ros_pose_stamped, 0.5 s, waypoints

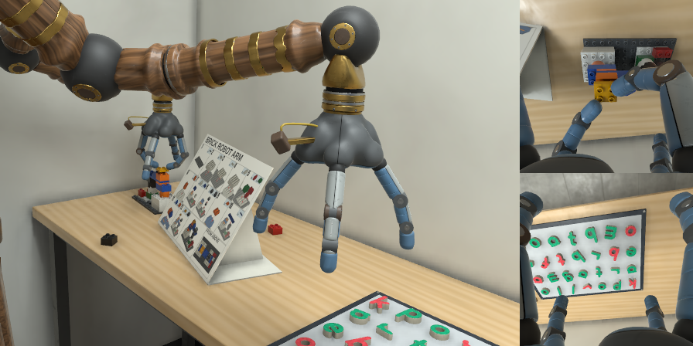R 630 25 269, 0 0 -100, 0 100 0, 195, tips 0 -110 179, 109 0 179, 0 109 179, -109 0 179. L 79 789 134, 0 0 -100, -100 1 0, 25, tips 0 22 163, 132 0 168, 0 -23 163, -132 0 168. Base. Camera 635 -711 540, -16 96 -25, 98 17 5
right_pose: {position: {x: 0.6300, y: 0.0254, z: 0.2689}, orientation: {x: 0.000, y: 1.000, z: 0.001, w: 0.002}}
right_gripper: {position: 0.1954}
right_thumb: {thumb_x: 0.0000, thumb_y: -0.1096, thumb_z: 0.1789}
right_index: {index_x: 0.1094, index_y: 0.0000, index_z: 0.1790}
right_middle: {middle_x: 0.0000, middle_y: 0.1094, middle_z: 0.1790}
right_ring: {ring_x: -0.1094, ring_y: 0.0000, ring_z: 0.1790}
left_pose: {position: {x: 0.0792, y: 0.7887, z: 0.1337}, orientation: {x: -0.702, y: 0.712, z: -0.001, w: 0.000}}
left_gripper: {position: 0.0252}
left_thumb: {thumb_x: 0.0000, thumb_y: 0.0221, thumb_z: 0.1629}
left_index: {index_x: 0.1322, index_y: 0.0002, index_z: 0.1677}
left_middle: {middle_x: -0.0001, middle_y: -0.0227, middle_z: 0.1634}
left_ring: {ring_x: -0.1322, ring_y: 0.0000, ring_z: 0.1681}
base: {forward: 0.0000, left: 0.0000, turn_left: 0.000}

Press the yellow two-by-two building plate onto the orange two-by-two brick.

right_pose: {position: {x: 0.6303, y: 0.0262, z: 0.2687}, orientation: {x: 0.000, y: 1.000, z: 0.001, w: 0.002}}
left_pose: {position: {x: 0.0799, y: 0.7908, z: 0.1265}, orientation: {x: -0.703, y: 0.712, z: 0.000, w: 0.000}}
left_gripper: {position: 0.0103}
left_thumb: {thumb_x: 0.0000, thumb_y: 0.0200, thumb_z: 0.1611}
left_index: {index_x: 0.1319, index_y: 0.0003, index_z: 0.1679}
left_middle: {middle_x: -0.0001, middle_y: -0.0196, middle_z: 0.1620}
left_ring: {ring_x: -0.1329, ring_y: 0.0000, ring_z: 0.1675}
base: {forward: 0.0000, left: -0.0001, turn_left: 0.000}
